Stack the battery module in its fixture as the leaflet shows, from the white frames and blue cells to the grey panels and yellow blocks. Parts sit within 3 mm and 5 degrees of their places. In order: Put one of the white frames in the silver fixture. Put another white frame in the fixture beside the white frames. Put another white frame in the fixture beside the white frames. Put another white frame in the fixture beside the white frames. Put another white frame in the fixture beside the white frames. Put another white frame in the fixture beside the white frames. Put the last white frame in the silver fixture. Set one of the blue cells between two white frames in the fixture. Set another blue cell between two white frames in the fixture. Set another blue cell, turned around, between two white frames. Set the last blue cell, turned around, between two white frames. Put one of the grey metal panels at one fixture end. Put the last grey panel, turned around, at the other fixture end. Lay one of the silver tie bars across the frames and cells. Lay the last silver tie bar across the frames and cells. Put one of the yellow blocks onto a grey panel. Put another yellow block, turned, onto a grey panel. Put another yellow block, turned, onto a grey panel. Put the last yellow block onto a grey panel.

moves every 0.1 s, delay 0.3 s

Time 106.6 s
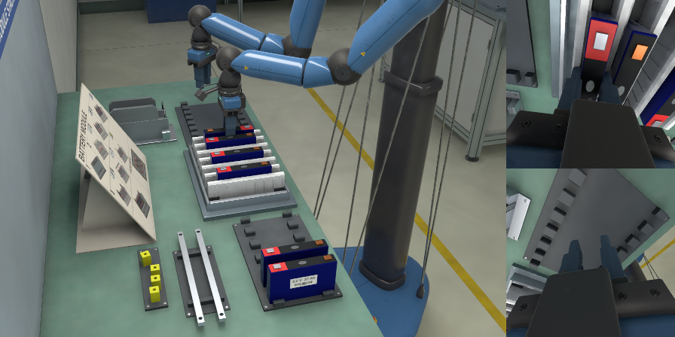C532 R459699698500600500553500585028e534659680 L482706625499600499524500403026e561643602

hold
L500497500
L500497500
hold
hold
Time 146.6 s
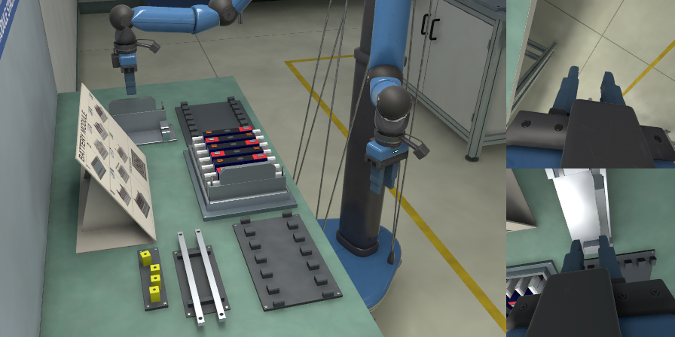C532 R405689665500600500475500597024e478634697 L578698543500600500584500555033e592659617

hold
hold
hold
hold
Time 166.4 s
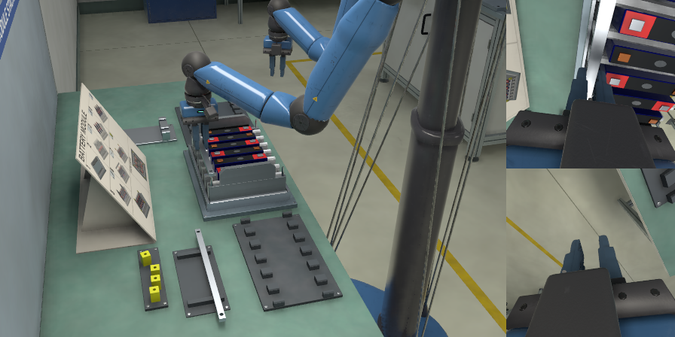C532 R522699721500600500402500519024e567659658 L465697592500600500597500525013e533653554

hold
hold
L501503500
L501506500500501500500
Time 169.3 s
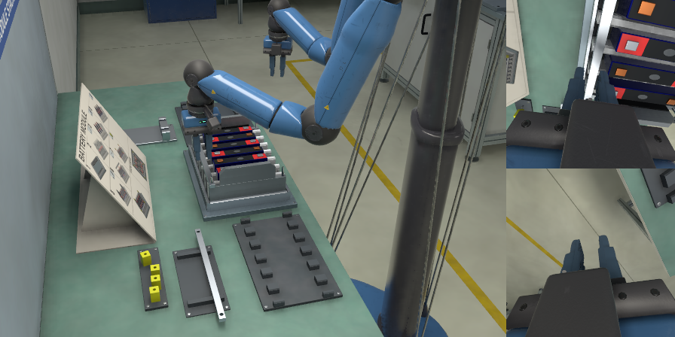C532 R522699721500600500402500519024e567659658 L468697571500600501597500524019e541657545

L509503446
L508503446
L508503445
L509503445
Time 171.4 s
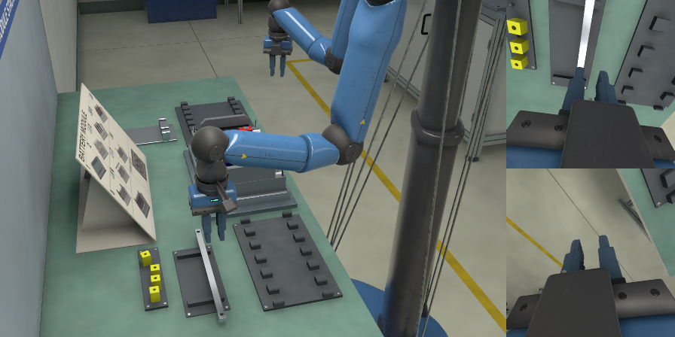C532 R522699721500600500402500519024e567659658 L479701497500600500597500524019e550659529

L493536498500500501500
L496528499
L499517500
L500508500
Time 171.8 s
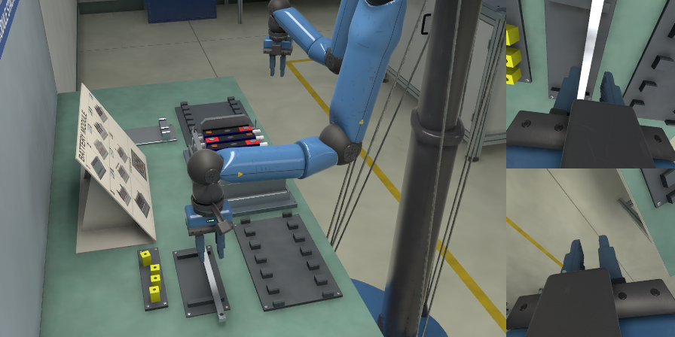C532 R522699721500600500402500519024e567659658 L476715496501600500597499524032e549659529

hold
hold
hold
L500500500500500500474
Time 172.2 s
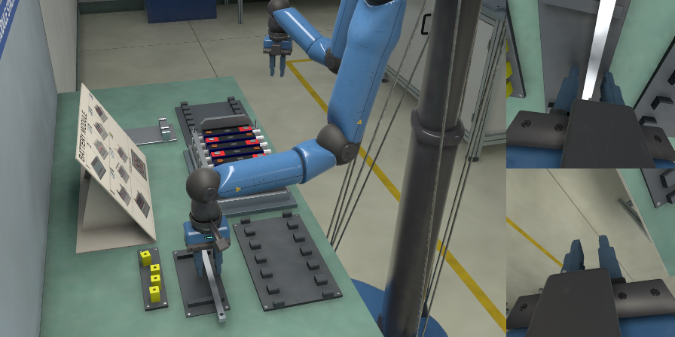C532 R522699721500600500402500519024e567659658 L475724496500600500597500524032e548659528

hold
hold
hold
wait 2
L500499500
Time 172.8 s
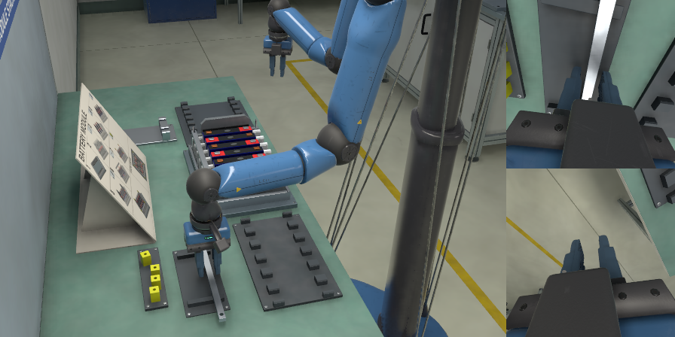C532 R522699721500600500402500519024e567659658 L475724496500600500597500524019e548659528

L500498500
L500495501
L502486505
L504476511
L507468521
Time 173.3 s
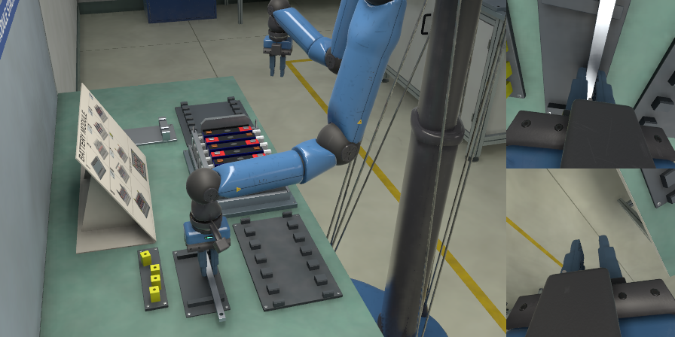C532 R522699721500600500402500519024e567659658 L475724496500600500597500524013e548659528

L510464530
L512464535500500500500
L512465537500500501500
L512468538500500502500
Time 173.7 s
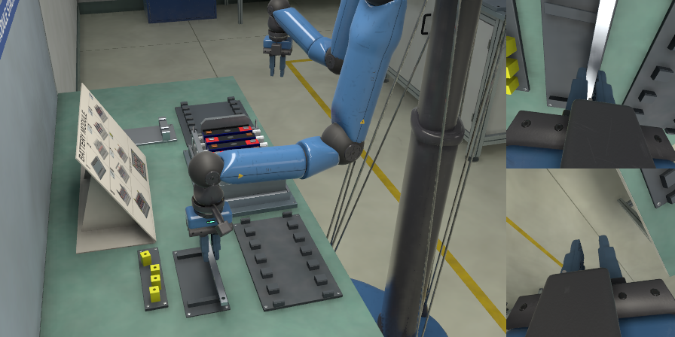C532 R522699721500600500402500519024e567659658 L477714501499600500597501524013e551659531

L513472540500500503500
L514477543501500503500
L515482545501500503500
L516489548502500502500
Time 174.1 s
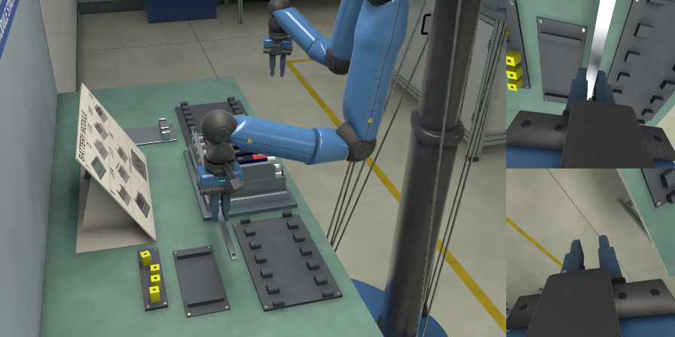C532 R522699721500600500402500519024e567659658 L482699517497600499597503524013e559660535

L516494549502500501500
L516497549502500501500
L516498550503500500500
L516498550
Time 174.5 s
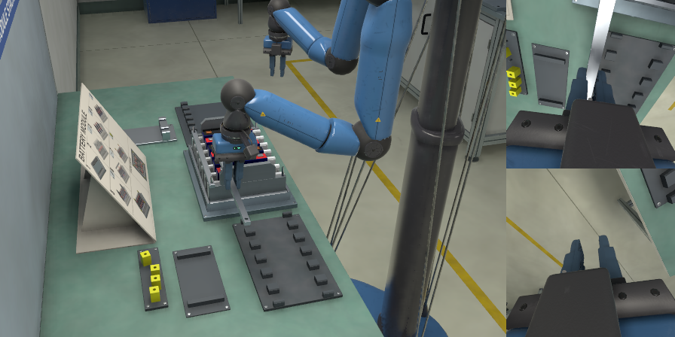C532 R522699721500600500402500519024e567659658 L490691539493600500597507524013e569661536

L515497550503500500500
L516497550503500500500
L516497550503500500500
L516497550503500500500
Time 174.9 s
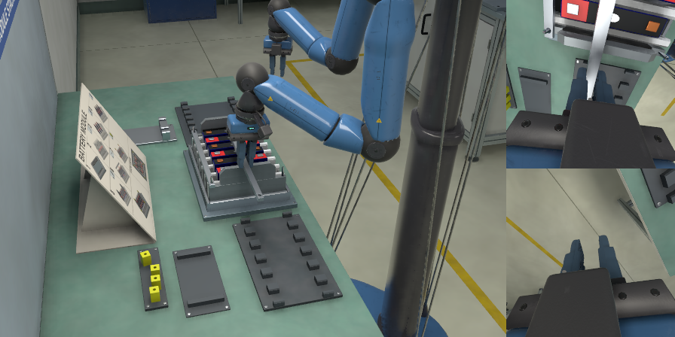C532 R522699721500600500402500519024e567659658 L496690558492600501597507525013e571660534

L516498551503500500500
L516500551503500499500
L515502549502500498500
L512511541498500496500
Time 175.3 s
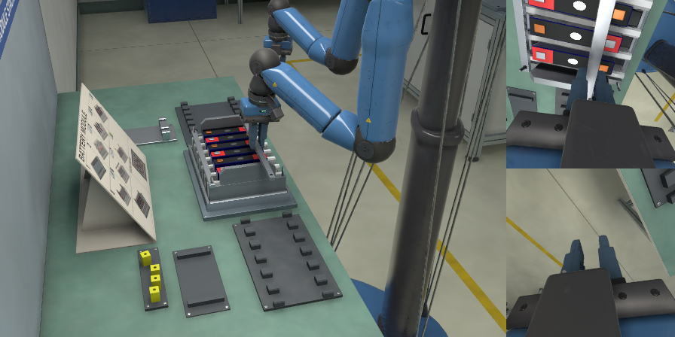C532 R522699721500600500402500519024e567659658 L504688583491599505597507525013e567661535

L509519531495500494500
L505519519496500495500
L502515507498500497500
L500509501
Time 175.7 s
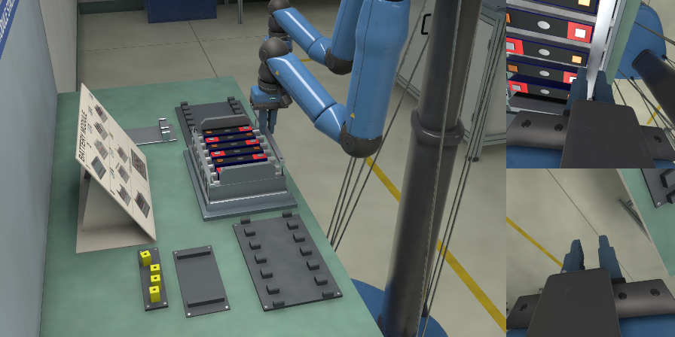C532 R522699721500600500402500519024e567659658 L510690600494600505597504525013e561660540

L500503500
hold
L500500500
hold
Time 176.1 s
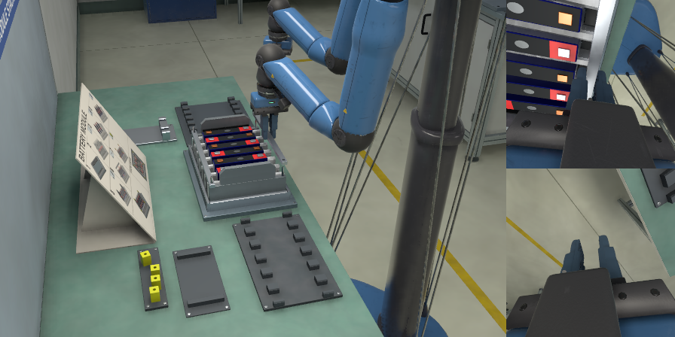C532 R522699721500600500402500519024e567659658 L511697605500600500597500525013e559660544

hold
L500504500
L501508500
L501508500
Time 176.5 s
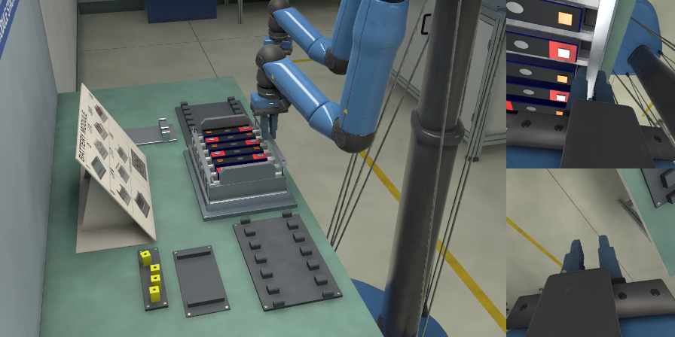C532 R522699721500600500402500519024e567659658 L511697605500600501597500525013e559660544

L500507499
L500510500
L500513500499500500500
L500513500
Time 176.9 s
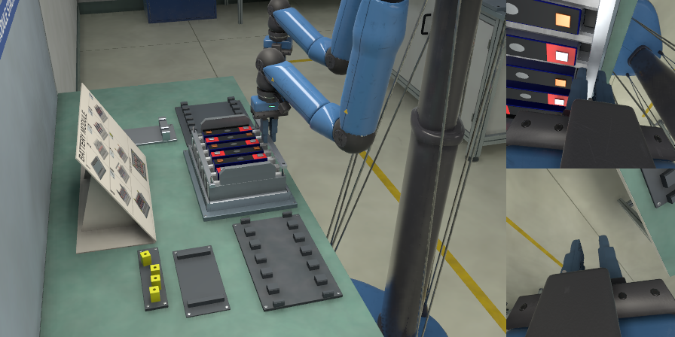C532 R522699721500600500402500519024e567659658 L511700605500600500597500525013e559660544

L500511500
hold
L500501500
hold
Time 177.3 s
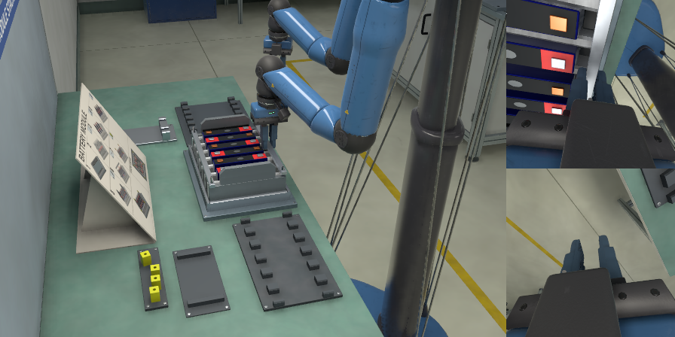C532 R522699721500600500402500519024e567659658 L511706605500600500597500525013e560660543

hold
L500501500500500499510
L500501500500500499506
L500501500500500500500
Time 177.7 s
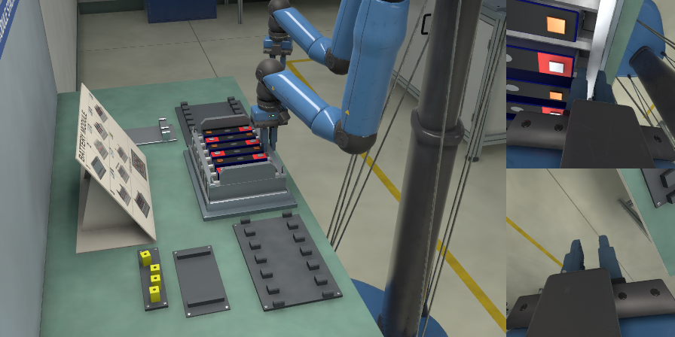C532 R522699721500600500402500519024e567659658 L511707605499600500597501524013e560660543

hold
hold
hold
L500497500
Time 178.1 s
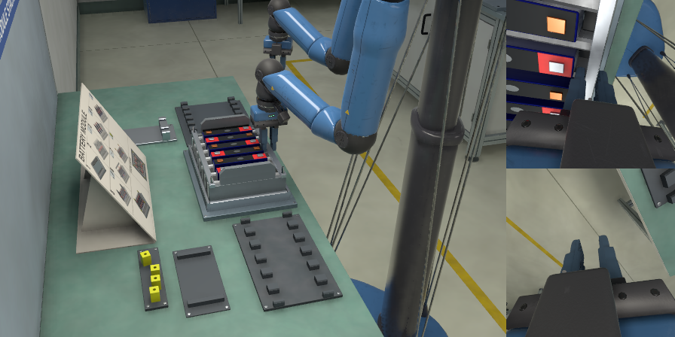C532 R522699721500600500402500519024e567659658 L511707605500600500597500524023e560660543

L500494499
L500490500
L501483500
L495479493500496500500
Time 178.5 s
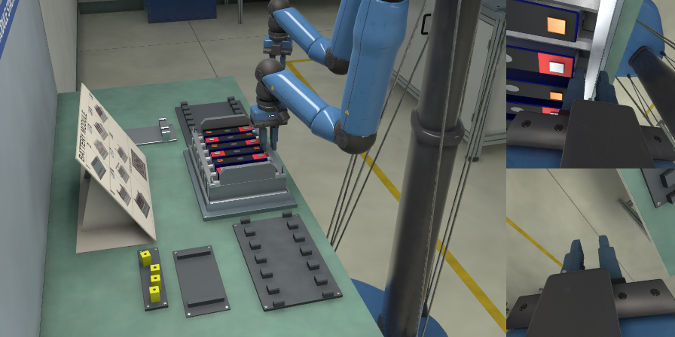C532 R522699721500600500402500519024e567659658 L511707605500600500597500524019e560660543

L485478480500489500500
L477482468500484501500
L472490461501480501500
L470496459501478501500
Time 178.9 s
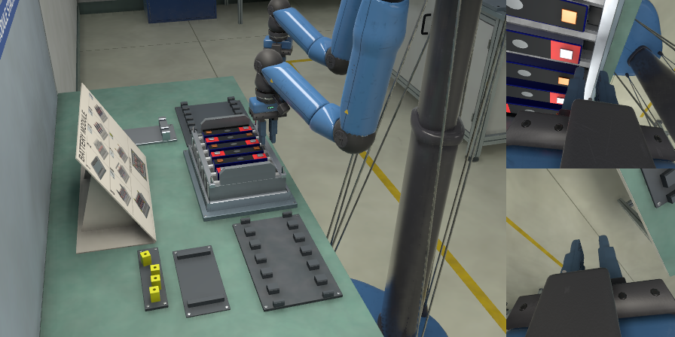C532 R522699721500600500402500519024e567659658 L509699603500600500596500529019e559660543

L470498458500478501500
L470497458500479501500
L470497459500479501500
L470497459499478501500
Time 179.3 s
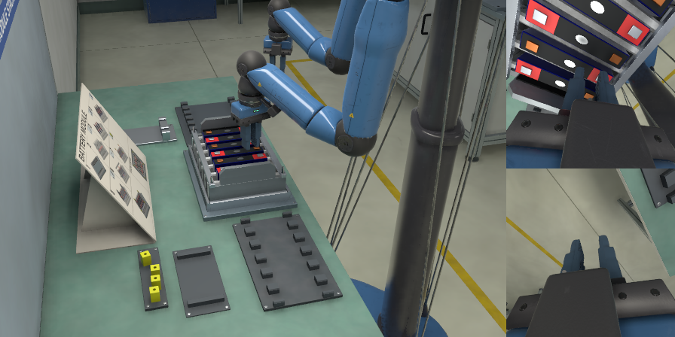C532 R522699721500600500402500519024e567659658 L497695586499600502582500557019e559660541

L469498459499478500500
L469499459500478500500
L469500458500478500500
L469501458499478500500
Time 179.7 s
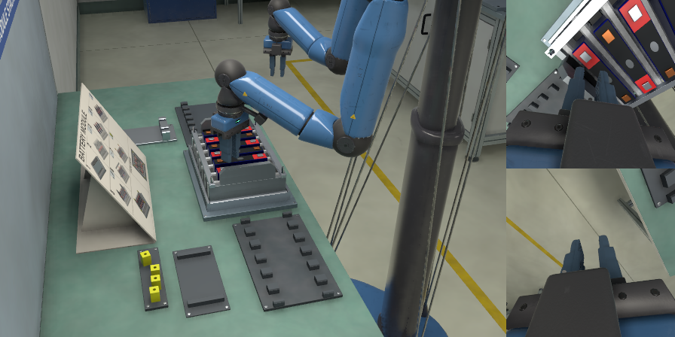C532 R522699721500600500402500519024e567659658 L484693568498600501559500580019e557660540

L469503459499478499500
L470505459499479499500
L470506459499479499500
L469507459499478499500
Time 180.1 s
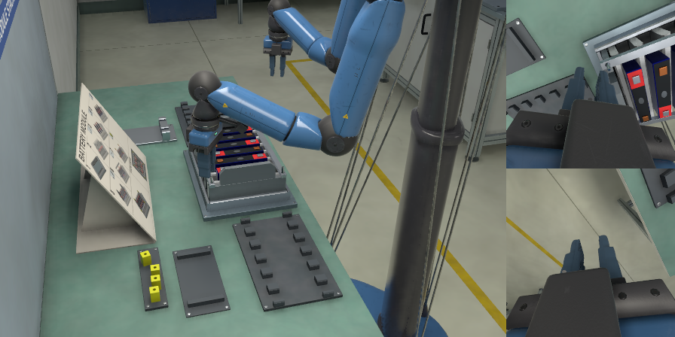C532 R522699721500600500402500519024e567659658 L470694550498600501529500596019e548659539

L469507459500478500500
L470507459500479501500
L470507459499479501500
L471507461499479500500
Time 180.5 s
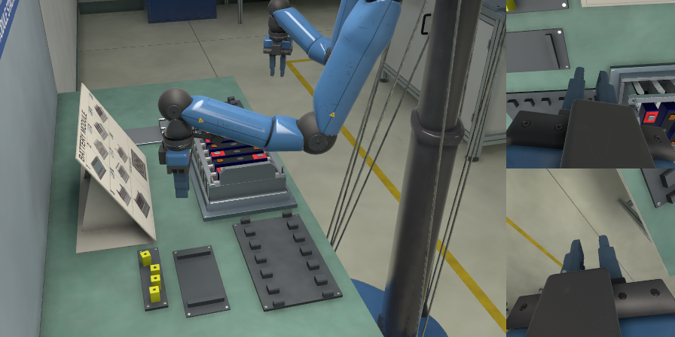C532 R522699721500600500402500519024e567659658 L456697532501600500496500600019e536656536

L472507463500480500500
L478505470500484501500
L486503481499490501500
L492501490499495500500
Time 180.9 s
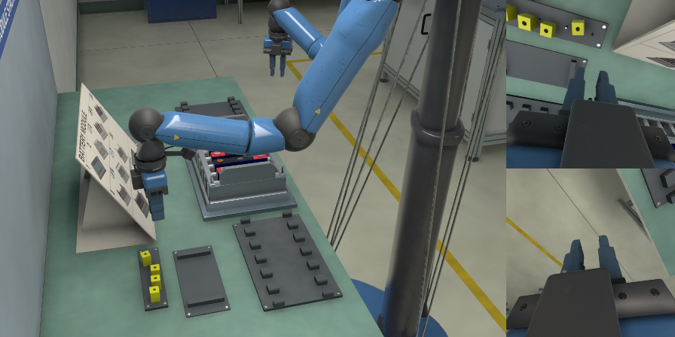C532 R522699721500600500402500519024e567659658 L443700514501600500465500594019e523650529

L496500495500497500500
hold
hold
L500500500
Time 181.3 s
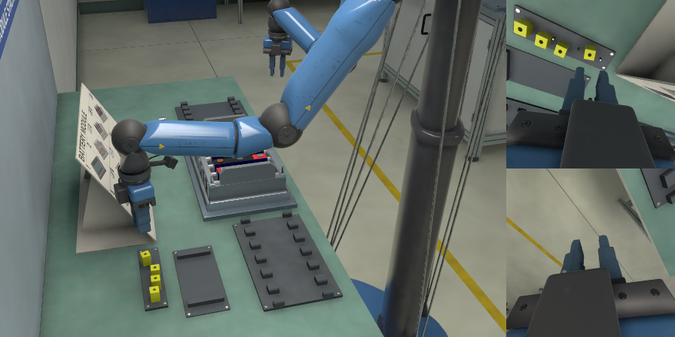C532 R522699721500600500402500519024e567659658 L438701506501600500452500588019e515645525

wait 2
L500506500500500500512
L500514500
L501525500
L501533499
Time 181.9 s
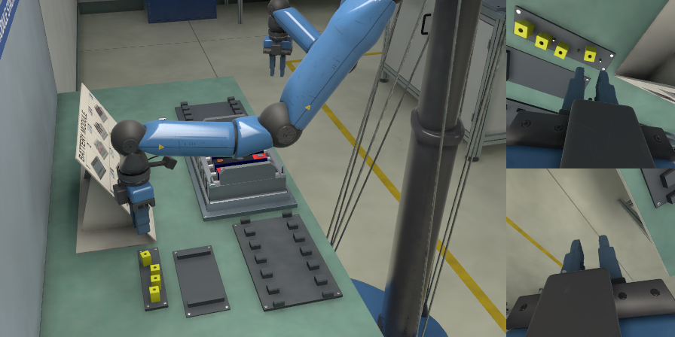C532 R522699721500600500402500519024e567659658 L437702506500600500452500588019e515645524

L501535499500501501500
L500532499
L500525500
L500516500499500500500
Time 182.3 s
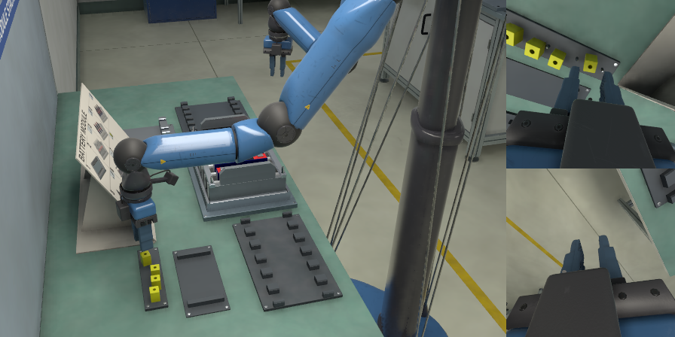C532 R522699721500600500402500519024e567659658 L438714506500600500452500588031e515645524

L500507500
hold
hold
L500500500500500500478
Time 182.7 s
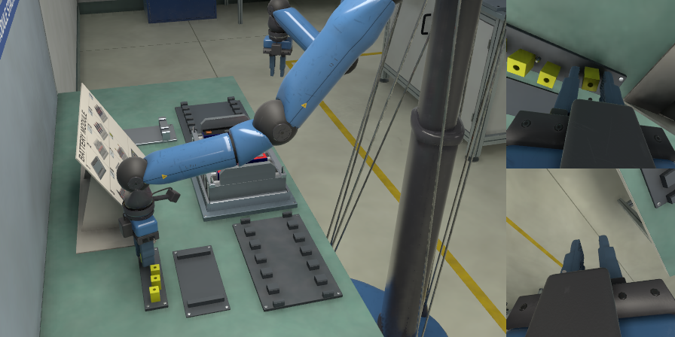C532 R522699721500600500402500519024e567659658 L438724506500600500452500588031e513643524

L500500500
hold
hold
hold
hold
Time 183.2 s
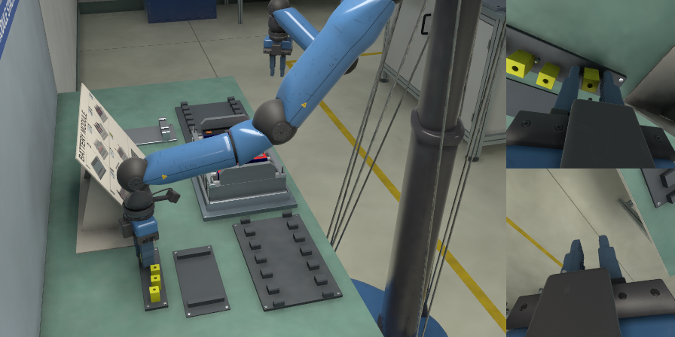C532 R522699721500600500402500519024e567659658 L437724506500600500452500588026e512643524

hold
L500498500
L500495501
L501485505
L502474513500501500500
L504471527500502500500
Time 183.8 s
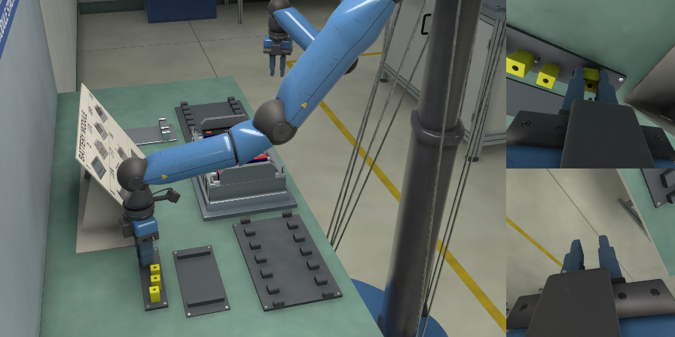C532 R522699721500600500402500519024e567659658 L438724506500600500452500588019e512643524

L506473540500502500500
L507479549500503499500
L507484552501503499500
L507488553501503500500
